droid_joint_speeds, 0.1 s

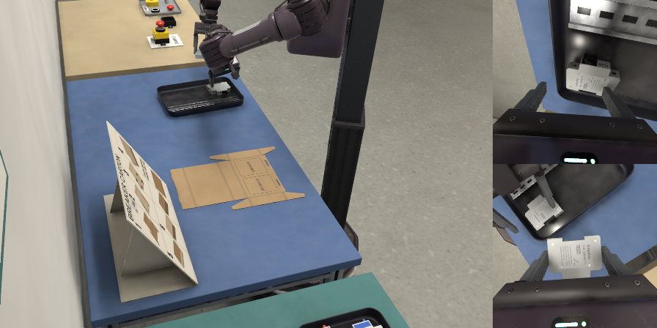R joints 91 60 -115 88 -55 20 -150, 493 -292 114, 0 38 -93, 100 0 0, 86. L joints 62 2 -98 80 -45 -23 98, 398 -194 46, 11 -46 -88, 83 53 -17, 96. Torso joints 853. Base. Camera 17 1673 1029, 12 -80 -59, -98 -17 4

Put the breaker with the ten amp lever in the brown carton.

[0.00, 0.01, 0.00, 0.02, 0.00, -0.01, 0.00, 0.35, 0.03, 0.06, 0.04, 0.03, -0.04, 0.03, -0.01, 0.12, 0.000, 0.000, 0.000, 0.00]
